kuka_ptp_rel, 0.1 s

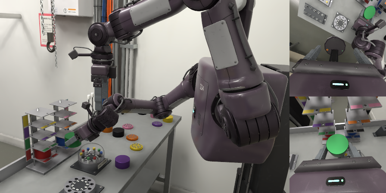R joints 33 37 -41 109 -49 -84 -67, 586 -203 937, 70 -30 -64, -39 -92 1, 65. L joints 160 -4 -136 95 -28 65 -162, 443 -30 1171, 0 0 -100, 0 -100 0, 110. Torso joints 728. Base. Camera 312 738 1424, -1 -96 -29, -100 -1 6

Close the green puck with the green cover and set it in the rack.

R: PTP_REL {A1 1.91, A2 -2.08, A3 -2.22, A4 -2.02, A5 0.97, A6 -1.03, A7 0.38}
R: GRIP(55.9)
L: PTP_REL {A1 0.01, A2 -0.04, A3 0.05, A4 -0.01, A5 -0.02, A6 0.01, A7 0.04}
